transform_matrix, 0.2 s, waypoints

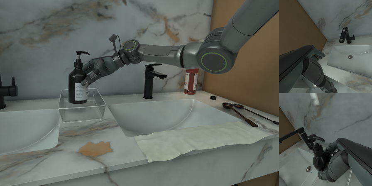R 768 -503 946, 33 72 -61, 90 -43 0, 65, tips 17 15 148, 25 98 149, 4 98 149, -15 91 144, -33 94 130. L 707 -61 1214, 0 0 -100, -100 0 0, 114, tips 18 13 147, 25 -124 148, 5 -124 149, -15 -125 145, -33 -123 122. Camera 259 51 1085, 39 -89 -25, -91 -41 4
right matrix: 0.264 0.905 0.334 0.768 0.554 -0.425 0.716 -0.503 0.790 -0.004 -0.614 0.946; gripper: 0.065; thumb: 0.017 0.015 0.148; index: 0.025 0.098 0.149; middle: 0.004 0.098 0.149; ring: -0.015 0.091 0.144; little: -0.033 0.094 0.130
left matrix: 0.000 -1.000 -0.002 0.707 -1.000 0.000 0.002 -0.061 -0.002 0.002 -1.000 1.214; gripper: 0.114; thumb: 0.018 0.013 0.147; index: 0.025 -0.124 0.148; middle: 0.005 -0.124 0.149; ring: -0.015 -0.125 0.145; little: -0.033 -0.123 0.122

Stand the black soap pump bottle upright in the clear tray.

right matrix: 0.265 0.904 0.335 0.768 0.554 -0.427 0.714 -0.504 0.789 -0.003 -0.614 0.925; gripper: 0.050; thumb: 0.020 0.050 0.141; index: 0.024 0.078 0.146; middle: 0.005 0.086 0.147; ring: -0.015 0.088 0.144; little: -0.033 0.093 0.130
left matrix: 0.000 -1.000 -0.001 0.706 -1.000 0.000 0.001 -0.061 -0.001 0.001 -1.000 1.214
